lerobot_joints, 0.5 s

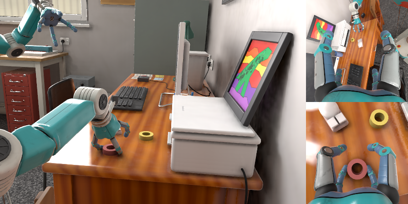R joints -1 59 -2 127 -121 63 -44, 415 -349 30, 53 32 -79, -11 -89 -44, 68, tips 0 -40 123, 40 0 123, 0 41 123, -41 0 123. L joints 67 47 -16 110 -71 82 -107, 420 91 360, -1 -83 -55, -100 3 -2, 126, tips 0 73 123, 73 0 123, 0 -73 123, -73 0 123. Torso joints 306. Camera 5 -1009 384, 63 73 -28, 76 -64 4
{"right_j1.pos": -1.5, "right_j2.pos": 59.1, "right_j3.pos": -2.0, "right_j4.pos": 127.0, "right_j5.pos": -120.8, "right_j6.pos": 62.6, "right_j7.pos": -44.0, "right_grip.pos": 54, "right_thumb_x.pos": 0.0, "right_thumb_y.pos": -40.0, "right_thumb_z.pos": 123.2, "right_index_x.pos": 40.3, "right_index_y.pos": 0.0, "right_index_z.pos": 123.4, "right_middle_x.pos": 0.0, "right_middle_y.pos": 41.5, "right_middle_z.pos": 122.9, "right_ring_x.pos": -41.4, "right_ring_y.pos": 0.0, "right_ring_z.pos": 123.2, "left_j1.pos": 66.8, "left_j2.pos": 46.6, "left_j3.pos": -15.8, "left_j4.pos": 110.3, "left_j5.pos": -71.4, "left_j6.pos": 82.2, "left_j7.pos": -107.1, "left_grip.pos": 100, "left_thumb_x.pos": 0.0, "left_thumb_y.pos": 72.7, "left_thumb_z.pos": 123.1, "left_index_x.pos": 72.8, "left_index_y.pos": 0.0, "left_index_z.pos": 123.1, "left_middle_x.pos": 0.0, "left_middle_y.pos": -72.8, "left_middle_z.pos": 123.1, "left_ring_x.pos": -72.8, "left_ring_y.pos": 0.0, "left_ring_z.pos": 123.1, "t1.pos": 305.5}

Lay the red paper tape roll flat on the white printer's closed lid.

{"right_j1.pos": -1.2, "right_j2.pos": 60.3, "right_j3.pos": -0.7, "right_j4.pos": 128.0, "right_j5.pos": -119.2, "right_j6.pos": 63.7, "right_j7.pos": -43.0, "right_grip.pos": 41, "right_thumb_x.pos": 0.0, "right_thumb_y.pos": -38.3, "right_thumb_z.pos": 123.3, "right_index_x.pos": 38.8, "right_index_y.pos": 0.0, "right_index_z.pos": 123.7, "right_middle_x.pos": 0.0, "right_middle_y.pos": 37.3, "right_middle_z.pos": 123.3, "right_ring_x.pos": -37.3, "right_ring_y.pos": 0.0, "right_ring_z.pos": 123.5, "left_j1.pos": 66.8, "left_j2.pos": 46.7, "left_j3.pos": -15.8, "left_j4.pos": 110.4, "left_j5.pos": -71.3, "left_j6.pos": 82.2, "left_j7.pos": -107.1, "left_grip.pos": 100, "left_thumb_x.pos": 0.0, "left_thumb_y.pos": 72.7, "left_thumb_z.pos": 123.1, "left_index_x.pos": 72.8, "left_index_y.pos": 0.0, "left_index_z.pos": 123.1, "left_middle_x.pos": 0.0, "left_middle_y.pos": -72.8, "left_middle_z.pos": 123.1, "left_ring_x.pos": -72.8, "left_ring_y.pos": 0.0, "left_ring_z.pos": 123.1, "t1.pos": 305.4}
